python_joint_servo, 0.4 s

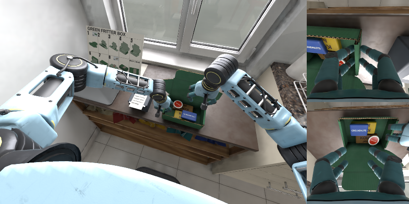R joints 56 27 -59 105 49 -103 -27, 494 -84 952, 26 -1 -97, 2 100 0, 50, tips 18 -34 131, 19 33 131, -19 33 131, -19 -33 131. L joints 78 30 -109 95 63 -54 -14, 490 68 801, 24 -14 -96, 2 99 -14, 8, tips 18 12 131, 19 -12 131, -19 -14 131, -19 10 131. Torso joints 719. Base. Head 17 56. Camera 122 21 1406, 53 16 -83, 29 -96 0
right.servo_j([0.978, 0.465, -1.032, 1.837, 0.852, -1.798, -0.479])
right.gripper.move(0.050)
right.move_thumb(0.018, -0.034, 0.131)
right.move_index(0.019, 0.033, 0.131)
right.move_middle(-0.019, 0.033, 0.131)
right.move_ring(-0.019, -0.033, 0.131)
left.servo_j([1.353, 0.517, -1.906, 1.651, 1.103, -0.940, -0.245])
left.gripper.move(0.008)
left.move_thumb(0.018, 0.012, 0.131)
left.move_index(0.019, -0.012, 0.131)
left.move_middle(-0.019, -0.014, 0.131)
left.move_ring(-0.019, 0.010, 0.131)
torso.move(0.719)
base.move(0.000, 0.000, 0.000)
head.move(0.299, 0.979)

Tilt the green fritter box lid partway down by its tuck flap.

right.servo_j([0.978, 0.466, -1.032, 1.838, 0.852, -1.798, -0.478])
right.move_index(0.019, 0.032, 0.131)
right.move_middle(-0.019, 0.034, 0.131)
left.servo_j([1.352, 0.512, -1.906, 1.647, 1.104, -0.940, -0.245])
left.gripper.move(0.000)
left.move_thumb(0.018, -0.004, 0.124)
left.move_index(0.019, 0.011, 0.120)
left.move_middle(-0.019, 0.010, 0.120)
left.move_ring(-0.019, -0.011, 0.119)
